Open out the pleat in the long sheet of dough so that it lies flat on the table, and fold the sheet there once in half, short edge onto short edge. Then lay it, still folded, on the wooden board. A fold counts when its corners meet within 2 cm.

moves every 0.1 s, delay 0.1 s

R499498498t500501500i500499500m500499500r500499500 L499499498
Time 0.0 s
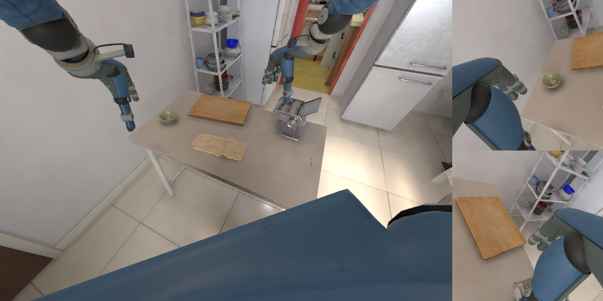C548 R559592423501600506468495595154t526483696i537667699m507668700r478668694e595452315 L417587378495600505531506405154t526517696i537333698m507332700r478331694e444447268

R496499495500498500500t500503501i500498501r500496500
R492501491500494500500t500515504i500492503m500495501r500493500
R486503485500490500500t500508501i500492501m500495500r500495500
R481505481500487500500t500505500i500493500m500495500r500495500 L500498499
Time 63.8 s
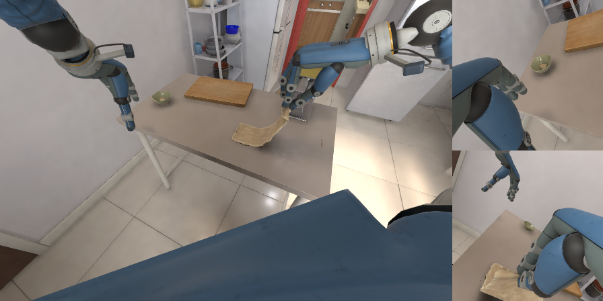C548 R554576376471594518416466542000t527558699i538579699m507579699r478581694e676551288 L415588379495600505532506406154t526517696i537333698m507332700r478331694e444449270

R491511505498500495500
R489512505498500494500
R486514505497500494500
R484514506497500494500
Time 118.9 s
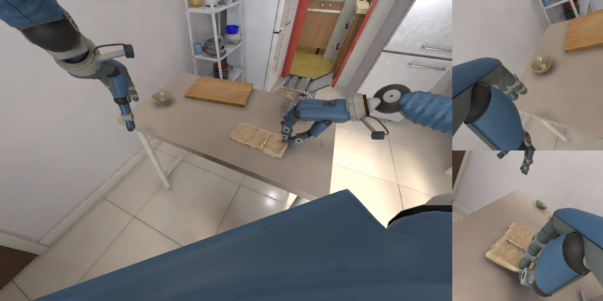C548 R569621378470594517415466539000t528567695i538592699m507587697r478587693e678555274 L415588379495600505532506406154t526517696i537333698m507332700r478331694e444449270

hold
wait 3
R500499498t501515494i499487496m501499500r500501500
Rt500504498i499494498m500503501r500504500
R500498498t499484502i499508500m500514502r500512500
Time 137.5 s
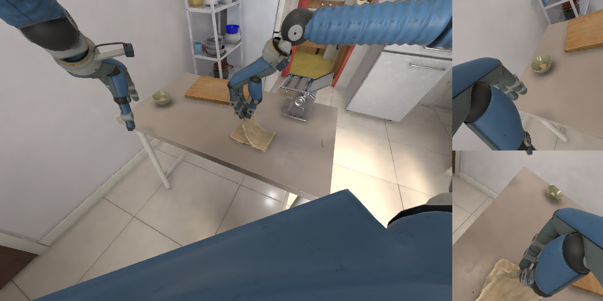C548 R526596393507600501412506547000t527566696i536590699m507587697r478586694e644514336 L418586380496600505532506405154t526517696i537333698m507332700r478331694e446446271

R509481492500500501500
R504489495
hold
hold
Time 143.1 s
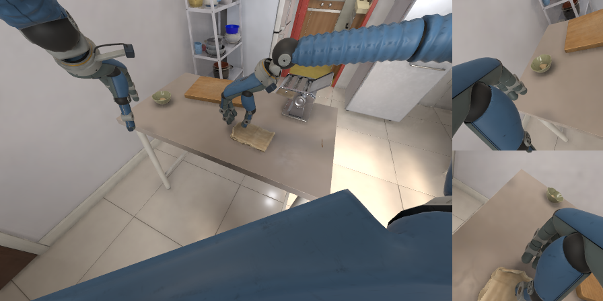C548 R517613399499600504412497547044t526540698i537609699m507610699r478610694e639520342 L418586380495600505532506405154t526517696i537333698m507332700r478331694e446447270

R524493486501500502500e525512481
R527495485501500502500
R530498483501501502500
R532501482501501502500
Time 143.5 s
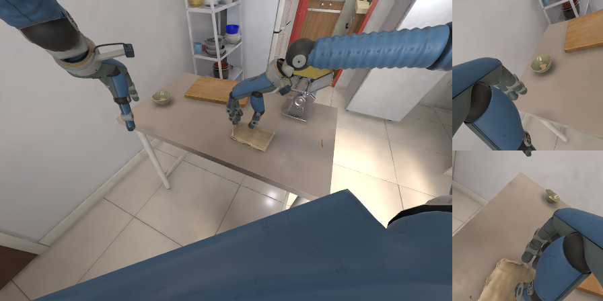C548 R524611395496600506412493547045t526539698i537611699m507610699r478612694e647523335 L418586380495600505532506405154t526517696i537333698m507332700r478331694e446447271

R534502481501501503500
R534501481501501503500
R532501482
R529503483500501502500
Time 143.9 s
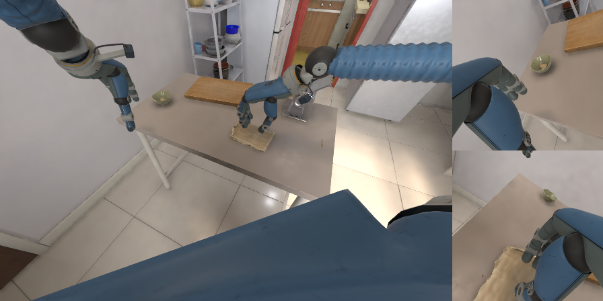C548 R535612390492599509413489548045t526539698i537611699m507610699r478612694e658528324 L418586380496600505532506405154t526517696i537333698m507332700r478331694e445447271

R525506484500500501500
R523508485500500501500
R519509486500500501500
R516509489
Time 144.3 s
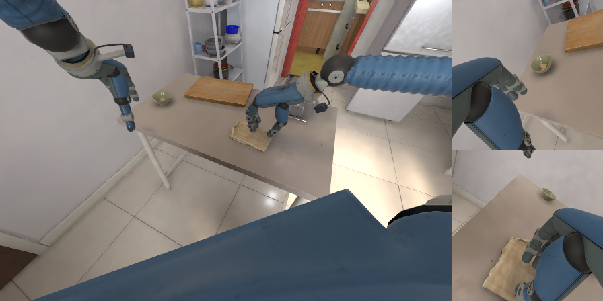C548 R541616384490599510413486548045t526539698i537611699m507610699r478612694e664535313 L416588379496600505532506406154t526517696i537333698m507332700r478331694e444449270

R510506492
hold
hold
hold
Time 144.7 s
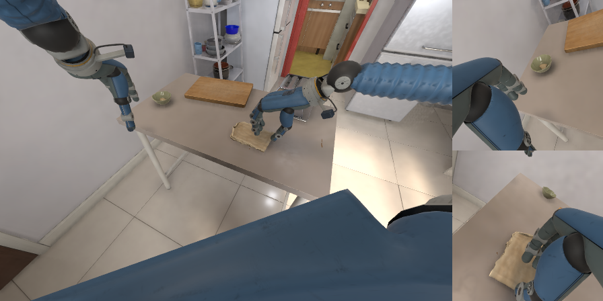C548 R544618382489599510413485548045t526539698i537611699m507610699r478612694e667538308 L416588379495600505532506406154t526517696i537333698m507332700r478331694e444449270

hold
R494496502499499499500t500502500i500498500m500498500r500498500
R488494506498499497500t500504500m500499500r500495500
R481493510497499496500t500503500i500498500m500497500r500497500
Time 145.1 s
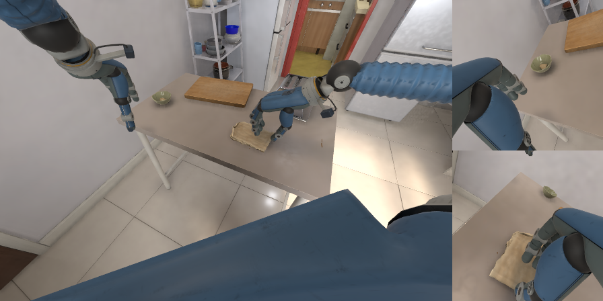C548 R544618383489599509413486547043t526540698i537610699m507609699r478610694e667538309 L416588379495600505532506406154t526517696i537333698m507332700r478331694e444449270

R476493513495500494500t500504500i500496500m500495500r500495500
R472495516494500493500t500503500i500496500r500495500e466479547
R469497517494500492500t500503500i500496500m500495500r500495500
R466500518493499491500t500503500i500496500m500495500r500495500
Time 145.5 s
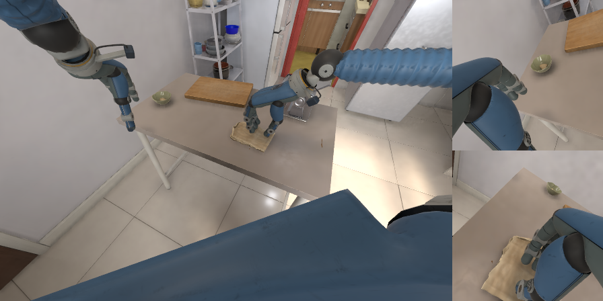C548 R537617387496600503412495548034t527545698i537605699m507605699r478604694e659532320 L415588379495600505532506406154t526517696i537333698m507332700r478331694e444449270

R466503518492499491500t500503500i500496500m500495500r500495500
R467504517494499492500t500503500i500496500m500496500
R471507515495500494500t500504500i500496500
R476510512i500497500
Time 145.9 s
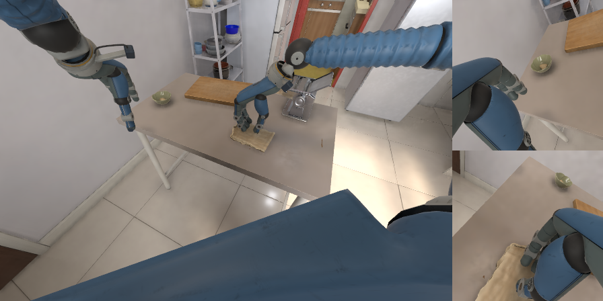C548 R529616393506600493412509546026t527548698i537601700m507599699r478599694e646522337 L418586380495600505532506405154t526517696i537333698m507332700r478331694e446447271

R482511509i500499500
R487507507t500508498i500496499m500497499
R490503505t500502500i500499500m500499500
R492499504t500507498i500496499m500498500r500495500
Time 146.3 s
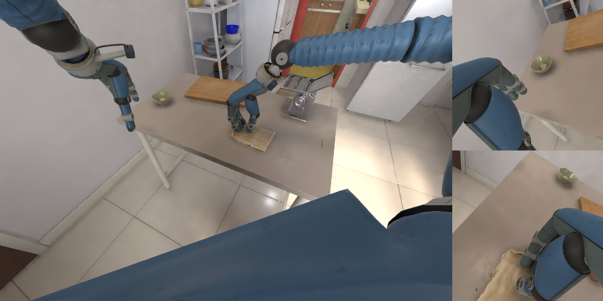C548 R524619396509599491412512546017t527554697i537597699m507596699r478598694e636520344 L418586380495600505532506405154t526517696i537333698m507332700r478331694e446447270

R492498503t500498501i500501501m500501501r500496500
R491497503t499497501i500502501m500502501r500501500
R491496503m500503501
R490497503m500503501
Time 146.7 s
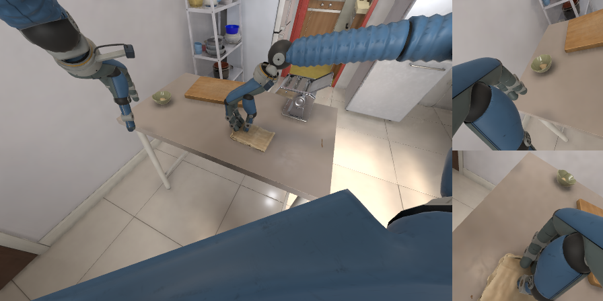C548 R521619398508599492412511547018t527553698i537597700m507596699r478596694e634520345 L418586380495600505532506405154t526517696i537333698m507332700r478331694e446447271

R490498504
R490501504m500501500
R490502504
R492503503
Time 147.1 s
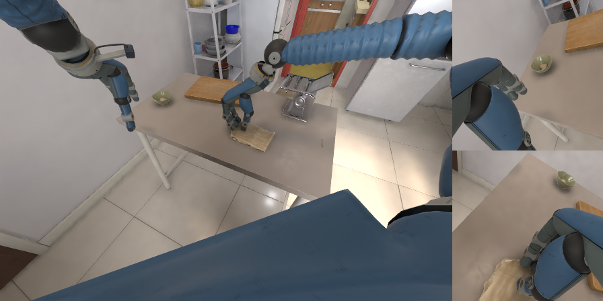C548 R518619399508599492412511547020t526552698i537597700m507598699r478598694e631519347 L418586380495600505532506405154t526517696i537333698m507332700r478331694e446447271

R494503502
hold
Rm500501501
Ri500501500
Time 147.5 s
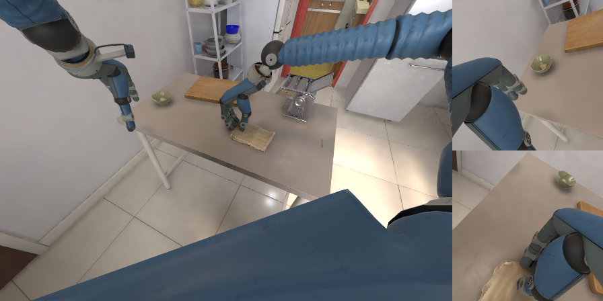C548 R516621400508599492412511547019t526552698i537597700m507597699r478598694e629519349 L418586380495600505532506405154t526517696i537333698m507332700r478331694e446447271

hold
R500496499e498505502
R500492499e499504501
R502486498i500501500m500502501
R504480496
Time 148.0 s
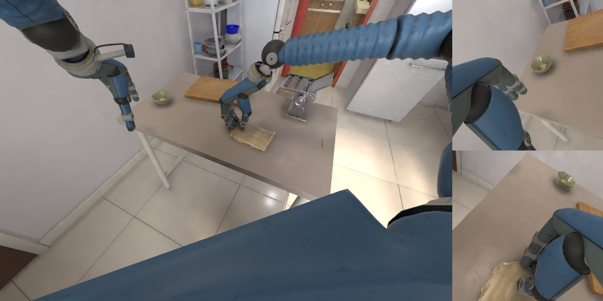C548 R517620400508599492412511547020t526552698i537598700m507598700r478598694e630520348 L418586380495600505532506405154t526517696i537333698m507332700r478331694e446447270

R507479489
R511483482m500499499
R515492476
R517500476
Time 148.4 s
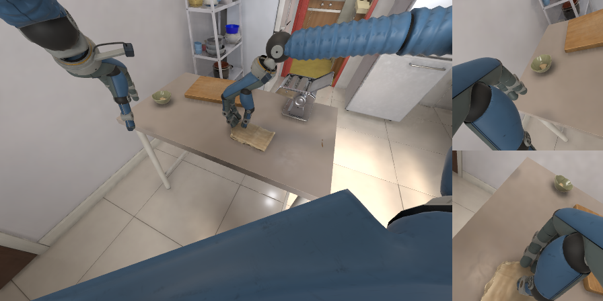C548 R519614397508599493412510547021t526552698i537598700m507598700r478598694e633518346 L418586380495600505532506405154t526517696i537333698m507332700r478331694e446447270

R514503481
hold
hold
hold
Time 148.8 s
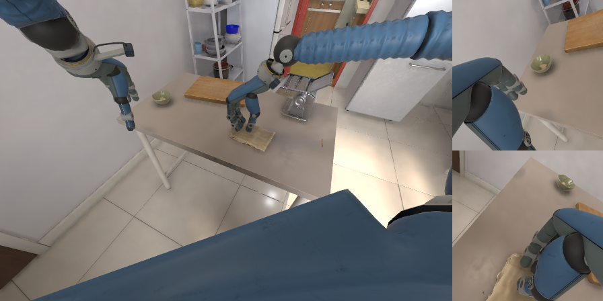C548 R523614392507599493412510547020t526552698i537598700m507598699r478598694e639518342 L418586380495600505532506405154t526517696i537333698m507332700r478331694e446447270

hold
hold
R498501496502498498500
R497505494505497497500e495502505
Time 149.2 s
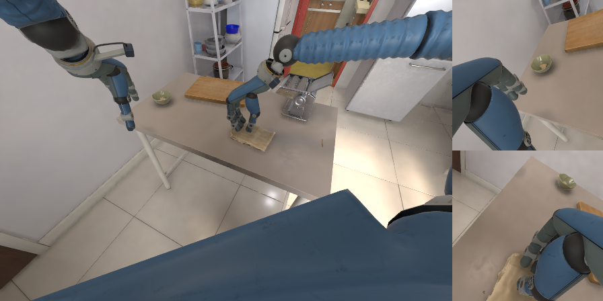C548 R523615392508599492412511547020t526552698i537598700m507598699r478598694e638518342 L418586380495600505532506405154t526517696i537333698m507332700r478331694e446447270

R494508494507496496500
R492508495507496497500
R491506497505497498500
R490504499
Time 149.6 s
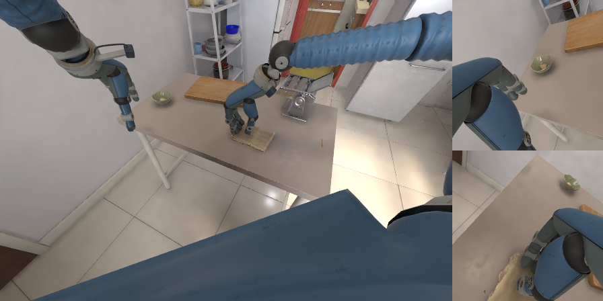C548 R522618391512599499411511544020t526552698i537598700m507598699r478598694e637518343 L418586380495600505532506405154t526517696i537333698m507332700r478331694e446447271

R490501500
R489500501
R489499501
R489499501
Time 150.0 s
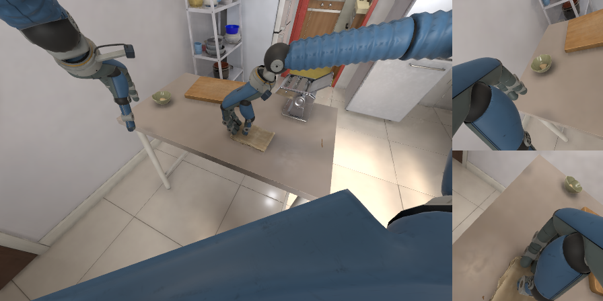C548 R519619392512599501411511543020t526552698i537598699m507598699r478598694e634518345 L418586380495600505532506405154t526517696i537333698m507332700r478331694e446447271

R491499501
R492500500
R495500500
R496501499
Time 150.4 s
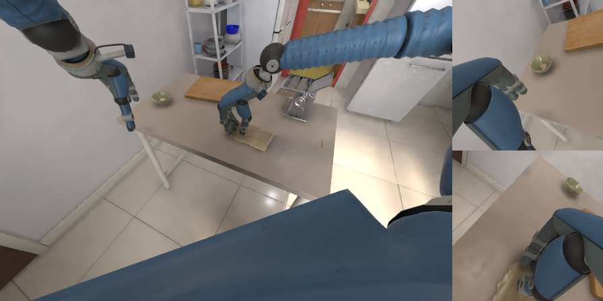C548 R516619392512599500411511543020t526552698i537597699m507598699r478598694e631517347 L418586380495600505532506405154t526517696i537333698m507332700r478331694e446447271

Ri500500501
Ri500501501
R499496499
R499492498i500503501
